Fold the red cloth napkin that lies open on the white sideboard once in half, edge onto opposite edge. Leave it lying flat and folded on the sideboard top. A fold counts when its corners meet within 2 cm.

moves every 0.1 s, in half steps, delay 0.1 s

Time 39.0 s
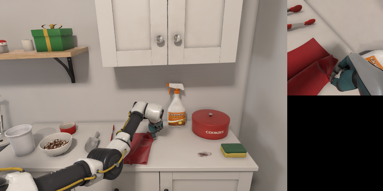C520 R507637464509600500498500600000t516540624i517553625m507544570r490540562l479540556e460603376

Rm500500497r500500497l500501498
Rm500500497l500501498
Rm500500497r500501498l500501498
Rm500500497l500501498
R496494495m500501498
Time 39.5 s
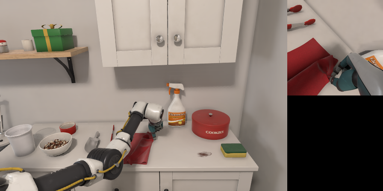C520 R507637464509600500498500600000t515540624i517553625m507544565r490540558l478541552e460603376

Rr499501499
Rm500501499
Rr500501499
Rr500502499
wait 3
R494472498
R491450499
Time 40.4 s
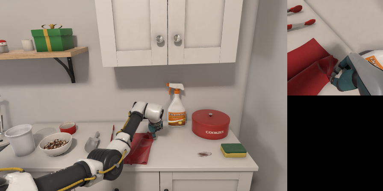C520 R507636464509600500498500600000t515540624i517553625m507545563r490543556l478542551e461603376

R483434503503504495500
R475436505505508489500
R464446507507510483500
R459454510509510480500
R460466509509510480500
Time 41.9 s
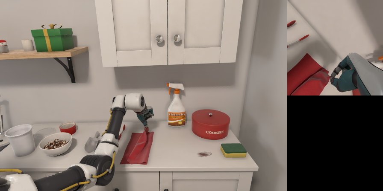C520 R497620468526596507507491599000t515540624i516553625m507545563r490543556l478542551e453610377

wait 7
R479492510503490499500
R461490522506480499500
R448492530507472497500
R448498530508472496500
R450512526508472498500
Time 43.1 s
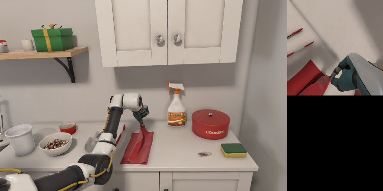C520 R491619472526596513494488599000t515540624i516553625m507545563r490543556l478542551e451610378

R454524524508474498500
R461534522508476498500
R462540520508476498500
R467544516508476498500
R473548511506478499500
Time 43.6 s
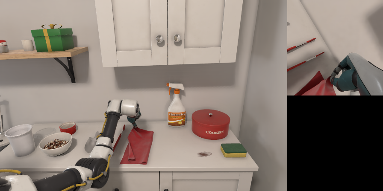C520 R481627479524594525473482595000t515540624i516553625m507545563r490543556l478542551e448613377

R481542506506484499500
R489532502
R493516500
hold
R498498496500498500500
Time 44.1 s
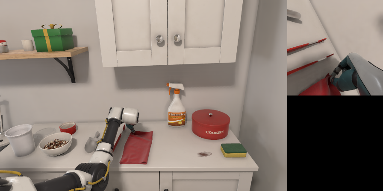C520 R477635481522593529465479591000t515540624i516553625m507545563r490543556l478542551e447617375

R499496497
hold
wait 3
Rt501508497i501492497m500500501r500500501
Rt501501499i500500499m500498503r500499502l501498502
Rt500492500i499508500m500499506r500499505l500499504
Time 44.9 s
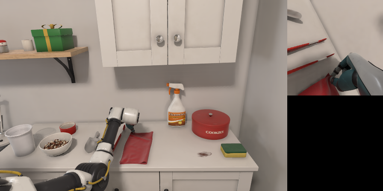C520 R478635481521593529464480591000t515540624i516553625m507545563r490543556l478542551e448617375

Rt500490501i498511501m500499506r500498505l500498505
Rt500490501i498511501
Ri499505500m500500502r500500502l500500502
Rt500498500m500500502r500500502l501500502
Rr500500502
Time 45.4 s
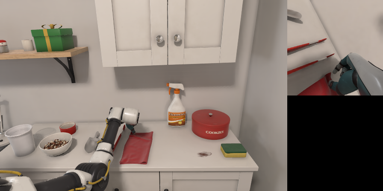C520 R478635481521593529464480591010t515529624i515564625m507544570r490541563l478540557e448617375

R497494501m499500502r500500502l500500502
R493490507m499500502r500500502l500500502
R492464512500502500500m500500502
R492424512498504503500m500500502r500499501
R501394496495512507500t500488500i500513500r500499501
R510390471491522516500t500480500i500520500
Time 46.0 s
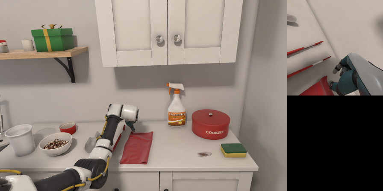C520 R477630483521593529465480592010t515529624i515565625m506544573r490541565l478539560e446613378

R522406440489528519500
R534422416489528519500
R539438401490524518500
R543452391490522518500
R544462387490518515500
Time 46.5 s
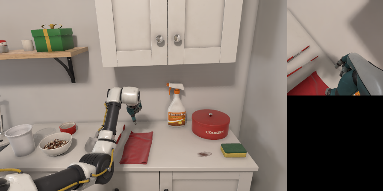C520 R482609469513597519486483598040t515509624i515584625m506544574r490540566l479539560e454610376

R544472384491516513500
R544480384492516512500
R545484383492514512500
R540488394493512510500
R530492414494508508500
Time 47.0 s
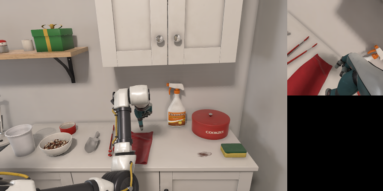C520 R493603442504599511502489599040t515509624i515584625m506544574r490540566l479539560e476611355

R517496444495506507500
R507496473
R498496492
hold
hold
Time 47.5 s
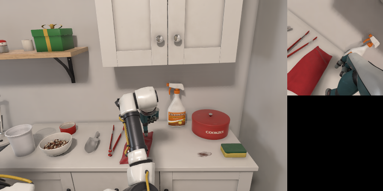C520 R497602429501600508507492599040t515509624i515584625m506544574r490540566l479539560e489604337

hold
hold
hold
hold
hold
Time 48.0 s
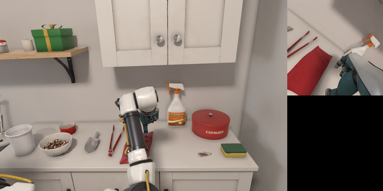C520 R497602429501600508507492599040t515509624i515584625m506544574r490540566l479539560e490604337

hold
hold
hold
hold
hold
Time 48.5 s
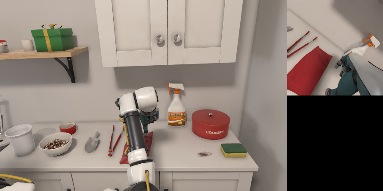C520 R497602429501600508507492599040t515509624i515584625m506544574r490540566l479539560e490604337

done
